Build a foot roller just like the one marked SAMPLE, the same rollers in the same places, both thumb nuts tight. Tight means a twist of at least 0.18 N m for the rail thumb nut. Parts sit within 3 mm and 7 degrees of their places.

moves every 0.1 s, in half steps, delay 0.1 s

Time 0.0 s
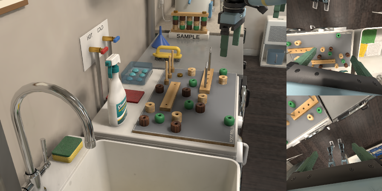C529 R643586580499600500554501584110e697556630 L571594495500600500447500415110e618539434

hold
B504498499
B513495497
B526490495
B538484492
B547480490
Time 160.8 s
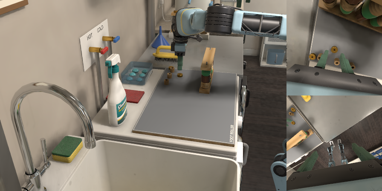C529 R620586629499600500559501580110e677555676 L541651591499600500482500402038e567576521

L500544500
L500536500
L500524500
L500514500e499502508
hold
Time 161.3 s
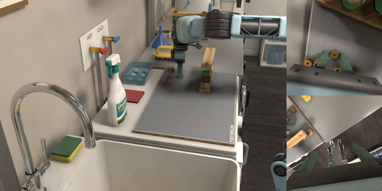C529 R620586629499600500559501580110e677555676 L541661591500600499482499402038e567580523

L500500500
hold
L500500500499500498482
hold
hold
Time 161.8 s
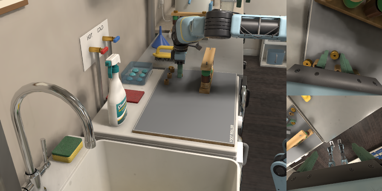C529 R620586629499600500559501580110e677555676 L541661591500600499482499402027e567580523

hold
hold
L500500500500500500494
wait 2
L502480496501496502500
L505458491501488502500
L513434472500472500500
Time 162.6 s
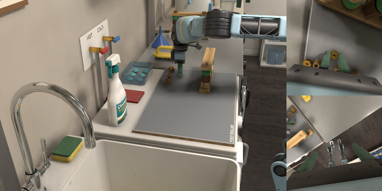C529 R619586629499600500559501580110e677555676 L542658590499600499484499401024e567577521

L524422453499456498500e503446441
L529416441500446500500
L532420438500442500500
L534424434499438498500
L534428431499434498500
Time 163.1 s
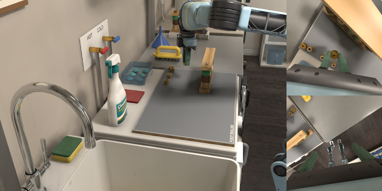C529 R620586629499600500559501580110e677555676 L549637576499600500530500405024e569564501

L536440427499430498500e523474420
L536456424499430498500e526482420
L535474425499432498500e525496423
L534486431500434497500
L528494446499448498500
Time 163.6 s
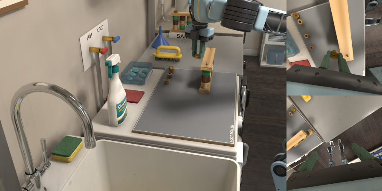C529 R620586629499600500559501580110e677555676 L558624556499600499582500442024e576562480

L518498462499464498500e513520462
L508500481500482500500e505520481
hold
hold
hold
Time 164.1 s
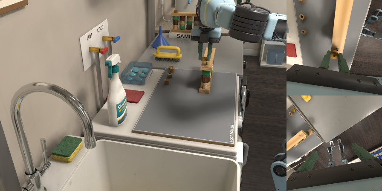C529 R620586629499600500559501580110e677555676 L562624550500600499593500463024e577565474

L505502503500488500500
L512506506500476500500
L515510509500472500500
L513512507500476500500
L507512505500486500500
